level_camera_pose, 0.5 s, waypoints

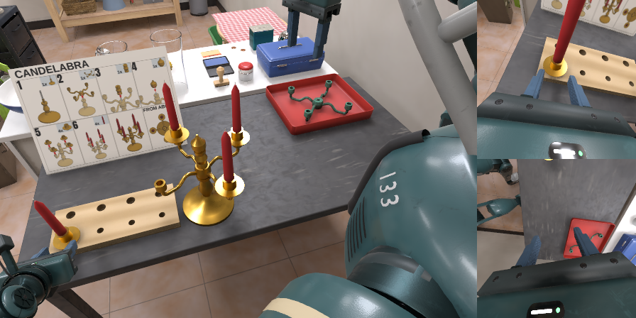R 135 282 620, 0 100 0, -60 0 80, 65. L -404 574 304, -23 58 78, 96 0 29, 46. Base. Camera 635, -2 71 70, 100 3 0
R534571405500600500440500580065 L399643326477558578596500529046 B500500500

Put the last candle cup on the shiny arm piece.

L395646338476558578595500530046
